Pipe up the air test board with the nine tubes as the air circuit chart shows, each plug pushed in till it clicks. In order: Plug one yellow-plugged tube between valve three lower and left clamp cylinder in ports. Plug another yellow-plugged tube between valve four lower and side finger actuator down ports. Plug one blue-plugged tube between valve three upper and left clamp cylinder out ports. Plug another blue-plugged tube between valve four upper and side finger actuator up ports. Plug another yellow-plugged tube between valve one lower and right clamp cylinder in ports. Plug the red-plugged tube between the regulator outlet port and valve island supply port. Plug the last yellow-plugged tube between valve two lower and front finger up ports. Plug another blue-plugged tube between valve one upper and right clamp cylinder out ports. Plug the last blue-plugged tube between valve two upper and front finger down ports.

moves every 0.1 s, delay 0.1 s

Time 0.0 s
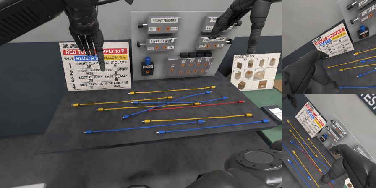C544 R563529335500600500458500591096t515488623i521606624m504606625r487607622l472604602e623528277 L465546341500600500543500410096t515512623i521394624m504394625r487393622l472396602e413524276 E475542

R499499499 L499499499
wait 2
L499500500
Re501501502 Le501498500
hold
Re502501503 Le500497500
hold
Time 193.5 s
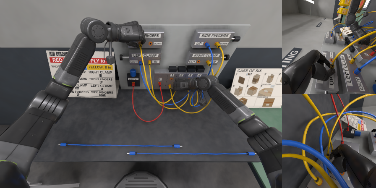C549 R560634385514568572402517503000t527541622i515561626m507545562r490543556l478542551e605597280 L498562385524565572406534501001t523465624i516443625m506455563r490457556l478458551e420581308 E500548

hold
hold
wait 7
Lt503460477i509538476
hold
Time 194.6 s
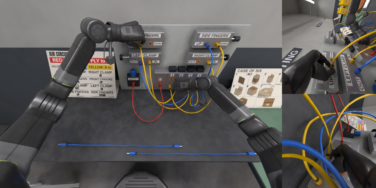C549 R560634385514568572402517503000t527541622i515561626m507545562r490543556l478542551e605597280 L498562385524565572406534501001t523465624i516443625m506455563r490457556l478458551e420581308 E500548

hold
hold
hold
hold
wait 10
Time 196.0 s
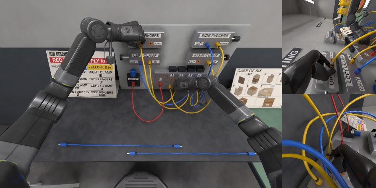C549 R560634385514568572402517503000t528541622i515561626m507545562r490543556l478542551e605597280 L498562385524565572406534501001t524465624i516443625m506455563r490457556l478458551e420581308 E500548

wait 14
Lt502474489i505524489
Lt500495499i501504499
Lt500501500i500499500
Lt500501500i500498500
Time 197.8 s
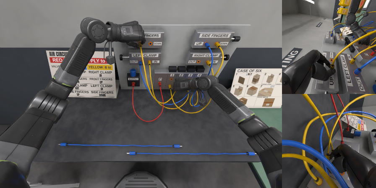C548 R560634385514568572402517503000t528541622i515561626m507545562r490543556l478542551e605597280 L498562385524565572406534501002t524466624i516443625m506455563r490457556l478458551e420581308 E500548

Lt500501499
Lt500501499i499498499
Rt496517492i503481493 Lt497506500i499493500m500501503r500502502l500501502
Lt493506500m500502504r500501504l500501503
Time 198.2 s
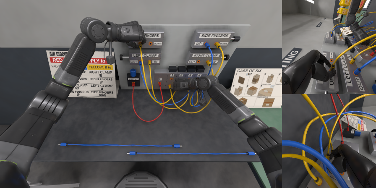C548 R560634385514568572402517503000t528541622i515561626m507545562r490543556l478542551e605597281 L498561385524565572406534501006t524469624i516441625m506455563r490457556l478458551e420581308 E500548

Lt493504500m500501508r500502507l501503504
Lt495501500i500498500m500500505l501501505
L498496497t497499500i500499500m500500503r500500504
L495488491m500500502r500500502l500500503
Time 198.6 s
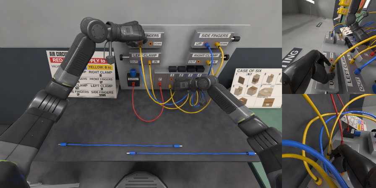C548 R560634385514568572402517503000t528542621i515562626m507545562r490543556l478542551e605597281 L498561385524566572406534501014t517474624i515434625m506457569r490459562l478461555e420581308 E500548

L492480486m500500502r500500502
L491477484m500500502l500500502
L492480486m500500502r500500502
L495488492m500500502r500501501l501500501
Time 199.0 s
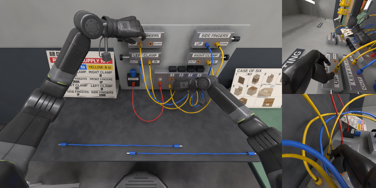C548 R560634385514568572402517503000t528542621i515562626m507545562r490543556l478542551e605597281 L496555381524565572406534501014t515473624i515433625m506457571r490459565l478461558e418579308 E500548

Lm500500502r500501501
hold
hold
hold
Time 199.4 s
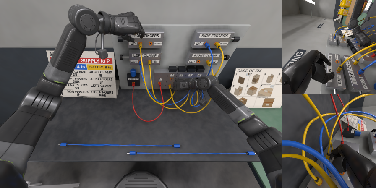C548 R560634385514568572402517503000t528542621i515562626m507545562r490543556l478542551e605597281 L495553379524566571406534501013t515473624i515433625m506457573r490460566l479461559e417578308 E500548

hold
L499498498
L499498498
L499498498
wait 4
L501504501i500501500
L503509503
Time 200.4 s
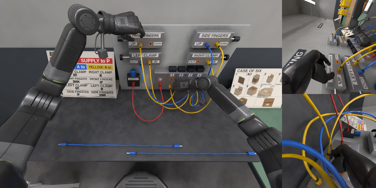C548 R560634385514568572402517503000t528542621i515562626m507545562r490543556l478542551e605597281 L495552379524566571406534501013t515473624i515433625m506457574r490460566l479461559e417578309 E500548

L504513504501499500500
L504513504
L504512503
L504511503
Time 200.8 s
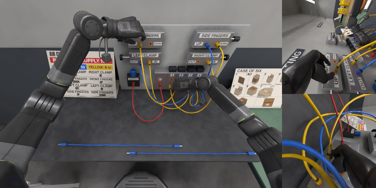C548 R560634385514568572402517503000t528542621i515562626m507545562r490543556l478542551e605597281 L497557381524565572406534501013t515473624i515434625m506457574r490460566l479461559e418580308 E500548

L504512504
L504511504500499500500
L502507502
hold
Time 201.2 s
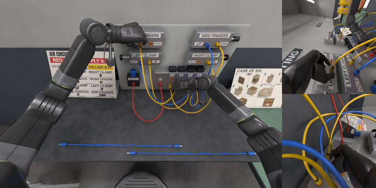C548 R560634385514568572402517503000t528542621i515562626m507545562r490543556l478542551e605597281 L499562383523565572406534500013t515473624i515434625m506457574r490460566l479461559e419583307 E500548

L499499499501500499500
hold
hold
hold
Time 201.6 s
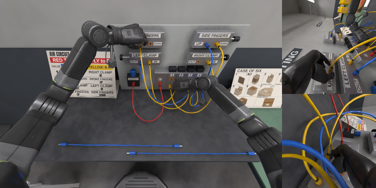C548 R560634385514568572402517503000t528542621i515562626m507545562r490543556l478542551e605597281 L499563383523564573406534500013t515473624i515434625m506457574r490460566l479461559e419584307 E500548

hold
L498499499t500495500i500505500
L497499499
Li500505500
Lt500496500i501505500
Lt500496500i501505500
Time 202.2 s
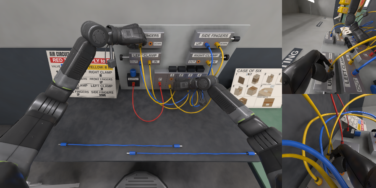C548 R560634385514568572402517503000t528542621i515562626m507545562r490543556l478542551e605597281 L498563384523564573406534500006t515469624i515438626m506457574r490460566l479461559e419584307 E500548

Lt500496500i501506500
Lt500492498i501509497
Lt502476490i504523489m500500498r500500497l500500498
Lt505463480i508536478m500500497
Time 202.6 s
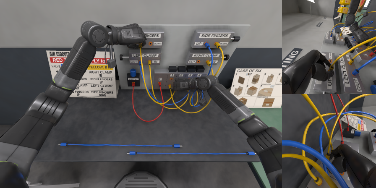C548 R560634385514568572402517503000t528542621i515562626m507545562r490543556l478542551e605597281 L498563384524564573406534500004t515468625i516441626m506457574r490460566l479461559e419584307 E500548

L498498502t506460478i509538476l501500497
L497498506t506460478m500500497r500500497l501499497
L497498506i508538476m500500497
L497499506m500500497r500500497l500500498
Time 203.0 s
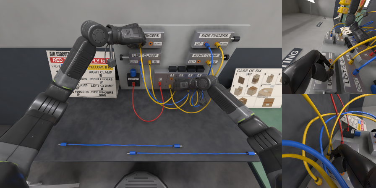C548 R560634385514568572402517503000t528542621i515562626m507545562r490543556l478542551e605597281 L498563384524565573406534500000t516465624i516442625m507457571r490460563l479461556e419583308 E500548

L497500505t504462479m500500497r500499497l500500498
hold
Lm500500497r500499497l500499498
hold
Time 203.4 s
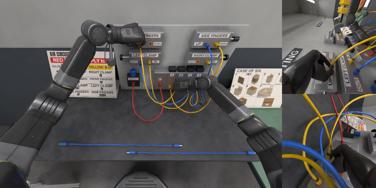C548 R560634385514568572402517503000t528542621i515562626m507545562r490543556l478542551e605598282 L498562385524565573406534501000t517465624i516442625m507456567r490459559l479460553e419583308 E500548

L497500506m500500497r500499498l500499498
L496500509
L496500511
L496501512m500499499r500499499l500499499
L497501513
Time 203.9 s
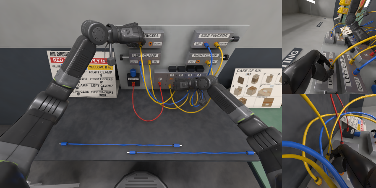C548 R560633386514568572402517503000t528542621i515562626m507545562r490543556l478542551e605598282 L498562386524565572406534501000t517465624i517442625m507456564r490458557l478459551e420582309 E500548

L497501511
L497501511
hold
L497502511
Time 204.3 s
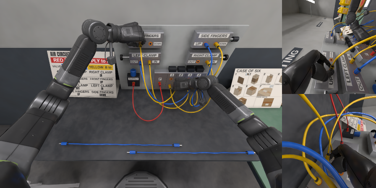C548 R560633386514568572402517503000t528542621i515562626m507545562r490543556l478542551e605598283 L498562388524565572406534501001t518465624i517443625m507455563r490458556l478458551e420582310 E500548

hold
L497502511
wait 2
L498500504
L498499498
L499499496
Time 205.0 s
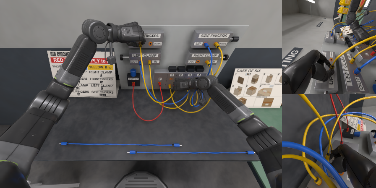C548 R560633386514568572402517503000t528542621i515562626m507545562r490543556l478542551e605598283 L498562387524565572406534501001t518465624i517443625m507455563r490458556l478458551e420582310 E500548

L499498496
hold
Lt503464481i507536479m500499499r499499499
Lt503471487i506529485
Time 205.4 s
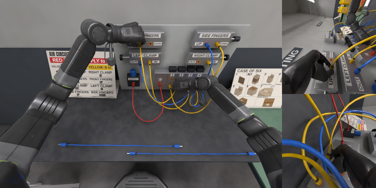C548 R560634385514568572402517503000t528542621i515562626m507545562r490543556l478542551e605597281 L498562385524564573406534500001t517465624i516443625m507455563r490458556l478458551e419582307 E500548

L498498497t503474489i505526488
Lt503470486i506530484
Lt501484495i503516494
Lt501500500i500501500
Lt500501500i500499500
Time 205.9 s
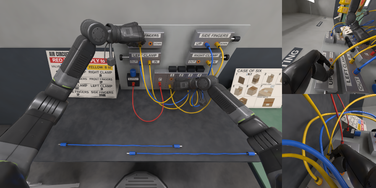C548 R560634385514568572402517503000t528542621i515562626m507545562r490543556l478542551e605597280 L498562385523564573406534500002t516465624i516442625m507454562r489457555l478458551e419583307 E500548

Lt501501500i500499500
Lt501502499i500499499
Lt501503499i500498499
Lt499507500i499493499m500500503r500502504l501502503
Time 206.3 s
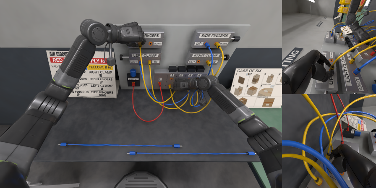C548 R560634385514568572402517503000t528542621i515562626m507545562r490543556l478542551e605597281 L498562385523564573406534500005t517467624i516440626m507454562r489457555l478458551e419583308 E500548

Lt498506501i499493500m500502507r500501503l500501503
Lt498504501i499495501m500503507r501502507l501502506
Lm500500505r500501504l500501504
L498494495m499499504
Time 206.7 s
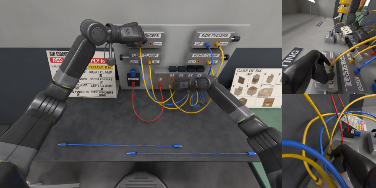C548 R560634385514568572402517503000t528542621i515562626m507545562r490543556l478542551e605597281 L498562385523564573406534500014t516474624i515433625m507457568r490459559l478459554e419583307 E500548

L495486490m499499504r500500502l500500502
L492479486m500500502r500500502
L491477484m500500502l501500502
L493482487m500500502r500500502
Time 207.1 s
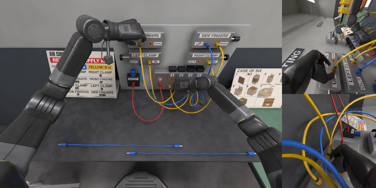C548 R560634385514568572402517503000t528542621i515562626m507545562r490543556l478542551e605597281 L496558382523564573406534500015t515474624i515433626m506456572r490459563l478460558e417581308 E500548

L496490493r500500502
Ll500500501
L499499499
hold
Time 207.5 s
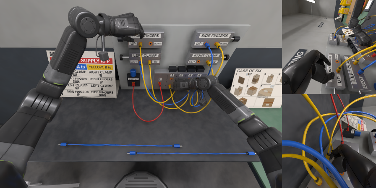C548 R560634385514568572402517503000t528542621i515562626m507545562r490543556l478542551e605597281 L495553379523564573406534500015t515474624i515433626m506456574r490459566l478460559e416579308 E500548

R500498497t494514495i503481494
R500495489t494510497i503483495
R500493481499499500500t493508498i503485496
R500489475498498500500t493507498i502486496
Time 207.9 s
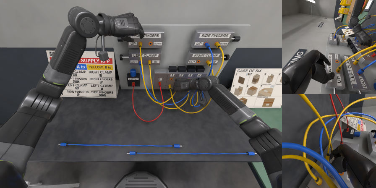C548 R560633382514568572402517503000t527541622i515562627m507545562r490543556l478542551e606597280 L495553379523564573406534500015t515474624i515433626m506456574r490459566l478460559e416579308 E500548

R500486473497498500500t493508497i502488496
R498484472496499501500t494508497i501489496
R496484471496501501500t496509497
R493484470498504502500t498511496i502487496
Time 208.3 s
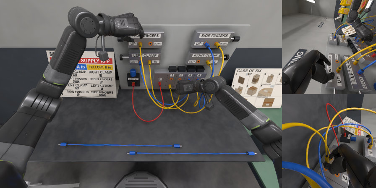C548 R560628372513572569401517501000t522539623i515562626m507545562r490543556l478542551e612595274 L495553379523564573406534500015t515474624i515433626m506456574r490459566l478460559e416579308 E500548

R491486469499506502500t498508497i502488497
R487488469501509503500t497506498i502489497
R485490470502512503500t497507498
R483491470502515504500
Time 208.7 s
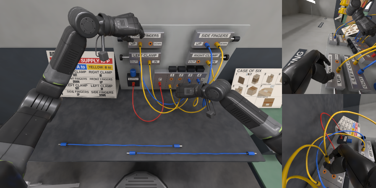C548 R556623359517572567402513511000t522538623i515562626m507545562r490543556l478542551e617594267 L495553379524564573406534500015t515474624i515433626m506456574r490459566l478460559e416579308 E500548

R483492471502516504500t499510497i502488497
R484492472503517504500t500512495i502487496
R487491474503518504500t501514495i502485496
R491490475503519504500t501516494i502484495
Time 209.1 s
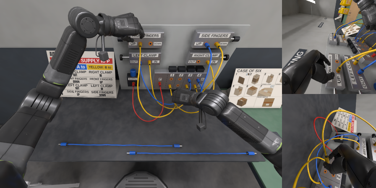C548 R550620348528571565406507533000t522538623i515562626m507545562r490543556l478542551e616599262 L495553379523564573406534500015t515474624i515433626m506456574r490459566l478460559e416579308 E500548

R493492477503519504500t501517493i503482494
R494495479503519504500
R493499480503519503500
R492504481502519502500t499514494
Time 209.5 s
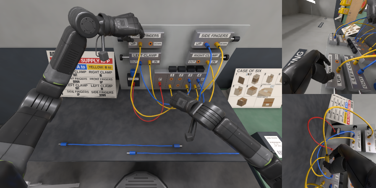C548 R548618339540571558418500557000t525540623i515562627m507545562r490543556l478542551e610608258 L495553379523564573406534500015t515474624i515433626m506456574r490459566l478460559e416579308 E500548

R490508481502519501500
R489512482501519501500
R488515482501520501500
R488517482501520500500
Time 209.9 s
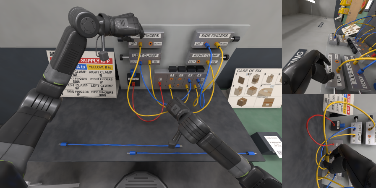C548 R545622331553571547436496577000t527541622i515562627m507545562r490543556l478542551e597619256 L495553379523564573406534500015t515474624i515433626m506456574r490459566l478460559e416579308 E500548

R487518482501519500500
R488518483501517500500
R490519485500516500500t496511496i503485495
R492521488500513500500t497513495i503483494
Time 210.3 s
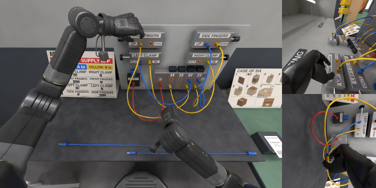C548 R541629324563570533458495591000t527541622i515562627m507545562r490543556l478542551e583627251 L495553379523564573406534500015t515474624i515433626m506456574r490459566l478460559e416579308 E500548

R494523490500509500500t496511496i503484495
R497524492501506500500t493506498i501489497
R499524494t492504499i501491498
R499523496500501500500
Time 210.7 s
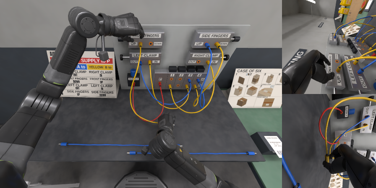C548 R539639320566570525470494595000t525539623i515562627m507545562r490543556l478542551e577630246 L495553379524564573406534500015t515474624i515433626m506456574r490459566l478460559e416579308 E500548

R500522498m500500501
R500520499t498506498i502489497
R500516499
R500509499
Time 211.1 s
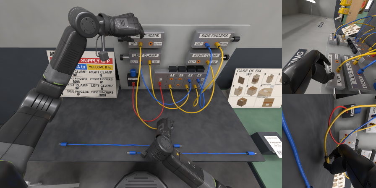C548 R539648320567570525470495595001t521538624i515562627m507545563r490543556l478542551e577631243 L495553379524564573406534500015t515474624i515433626m506456574r490459566l478460559e416579308 E500548

hold
hold
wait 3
R501500500
hold
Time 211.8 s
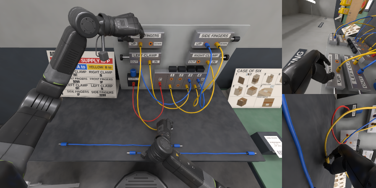C548 R539650320566570525470495595001t521537624i515562627m507545563r490543556l478542551e578631242 L495553379524564573406534500015t515474624i515433626m506456574r490459566l478460559e416579308 E500548

hold
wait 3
R500501500
R500503500
hold
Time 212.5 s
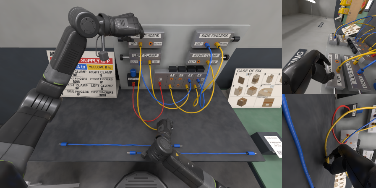C548 R539650320567570525470495595001t521537624i515562627m507545563r490543556l478542551e578630242 L495553379524564573406534500015t515474624i515433626m506456574r490459566l478460559e416579308 E500548

hold
Rt500509497i501488496
Rt501511496i501487496
Rt502513496i502486496
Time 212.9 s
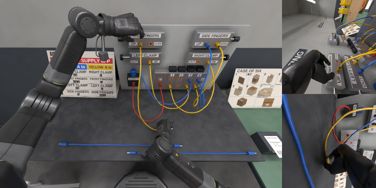C548 R539650320567570525470495595001t520538624i515562627m507545563r490543556l478542551e578631242 L495553379524564573406534500015t515474624i515433626m506456574r490459566l478460559e416579308 E500548

Rt503513495
Rt501506498i501494498
R500501499t500499500i500500499
Rt500498500i500501500
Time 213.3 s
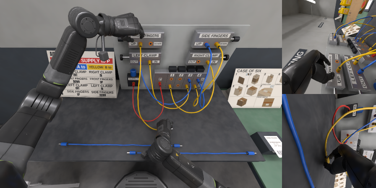C548 R539650320567570525470495595001t520538623i515563627m507545563r490543556l478542551e578631242 L495553379524564573406534500015t515474624i515433626m506456574r490459566l478460559e416579308 E500548

Rt500497500i500501500
Rt500496500i500501500
Rt501494500i500503499
Rt499489501i500505499m500500502r500498503l500498504
